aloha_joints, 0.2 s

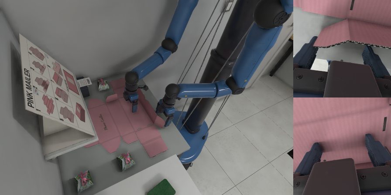R joints -20 13 70 0 -83 20, 482 -66 15, 1 0 -100, 0 -100 0, 94. L joints -21 -12 102 -2 -85 21, 360 115 34, 10 0 -100, 1 -100 0, 94. Torso joints 789. Base. Camera 772 573 875, -35 -57 -75, -89 45 8
[-0.367, -0.205, 1.781, -0.034, -1.488, 0.374, 1.00, -0.356, 0.231, 1.228, -0.001, -1.454, 0.352, 1.00, 0.789, 0.000, 0.000, 0.000]

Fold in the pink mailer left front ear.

[-0.360, -0.198, 1.774, -0.029, -1.490, 0.366, 1.00, -0.353, 0.239, 1.167, 0.005, -1.411, 0.348, 1.00, 0.787, 0.000, 0.000, 0.000]
